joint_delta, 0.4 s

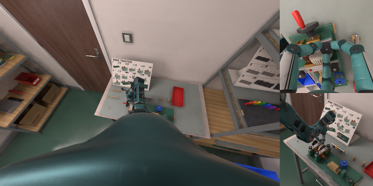R joints -5 23 71 37 -113 70, 470 97 125, 0 0 -100, 57 -82 0, 21, tips 0 -19 151, 17 10 151, -16 9 151. Torso joints 834. Base. Camera 98 5 912, 50 3 -87, 7 -100 0

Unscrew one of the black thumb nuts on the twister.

R500500504501498506496t500499500i501500500m499500500 B500500500
